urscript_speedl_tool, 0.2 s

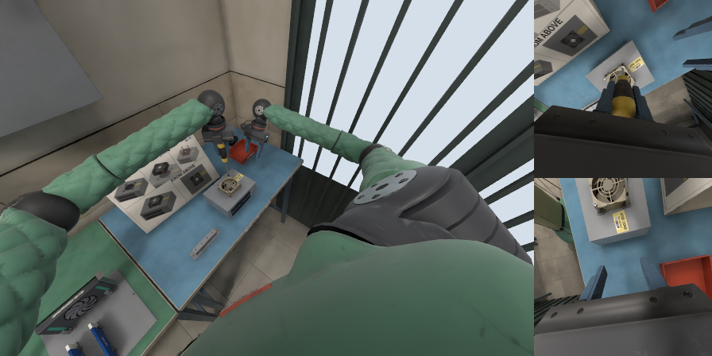R -71 599 654, -25 91 -34, -81 0 58, 60. L -184 507 559, 0 100 0, 99 0 12, 29. Base. Head -38 50. Camera 762, 0 77 64, 100 0 0

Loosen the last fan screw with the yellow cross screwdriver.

speedl(in_tool([0.000, 0.000, 0.000, 0.00, 0.00, 0.00]), a=5) # right
rq_move(117) # right
speedl(in_tool([0.005, -0.002, -0.002, 0.01, -0.01, -1.42]), a=5) # left
rq_move(255) # left
set_base([0.000, 0.000, 0.00])
set_head([0.00, 0.00])
